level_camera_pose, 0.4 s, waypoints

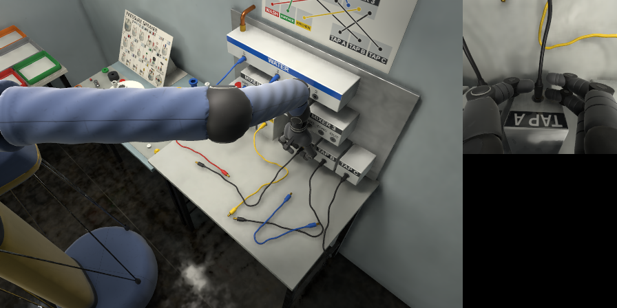R 201 1078 803, 10 99 10, -71 0 70, 18, tips 0 -21 158, 15 20 160, -15 20 160. Base. Camera 1961, -5 80 60, 100 6 0
R550770451510599510429500570018t500500500i500500500m500500500 B500500500

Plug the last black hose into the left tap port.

R550771450511599511430500572018t500500501
